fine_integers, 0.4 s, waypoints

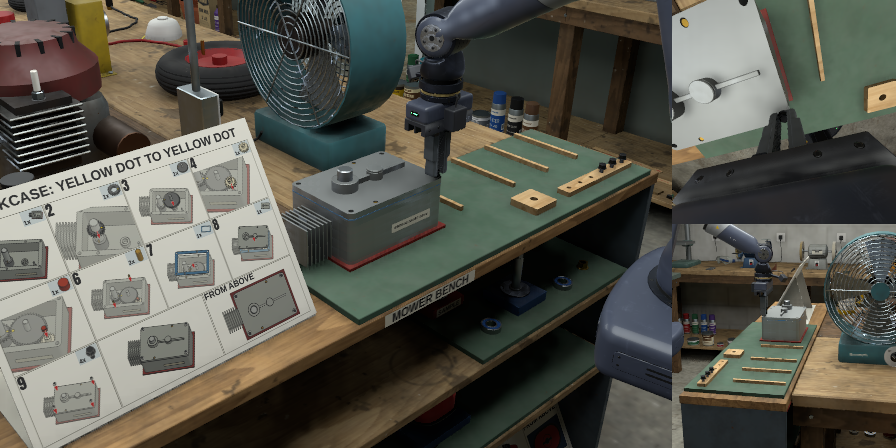R 505 2 127, -1 0 -100, -24 -97 0, 12. Base. Camera -48 1046 653, 52 -71 -48, -81 -59 0
50534,163,12669,31151,-3730,-78,1222,0,0,0

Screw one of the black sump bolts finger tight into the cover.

50562,168,12737,31146,-3728,-91,2722,0,9,-1
